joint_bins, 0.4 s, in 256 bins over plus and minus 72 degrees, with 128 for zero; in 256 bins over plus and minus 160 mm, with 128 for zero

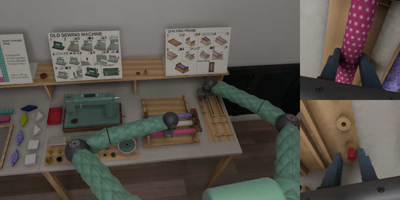R joints 80 35 -92 75 -104 71 -138, 979 -236 43, 21 0 -98, 0 100 0, 28. L joints 75 39 -85 118 -115 88 168, 691 75 97, 21 0 -98, 98 0 21, 33. Torso joints 632. Base. Camera -58 310 1391, 61 -10 -78, -11 -99 4

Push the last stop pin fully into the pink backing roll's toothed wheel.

128 128 128 128 128 128 128 18 128 128 128 128 128 128 128 70 128 128 128 128
